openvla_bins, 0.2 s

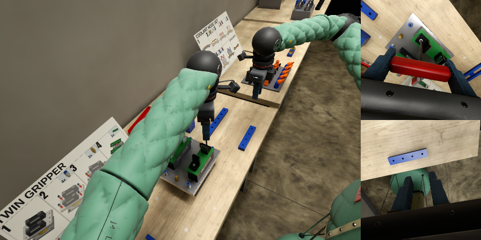R 300 -104 807, 11 72 69, 55 -62 56, 28. L 81 19 660, 11 71 70, -5 70 -71, 83. Base. Camera 738, -11 -71 -70

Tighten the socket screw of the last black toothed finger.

128 128 128 128 128 128 64 128 126 127 129 139 138 139 128 128 128
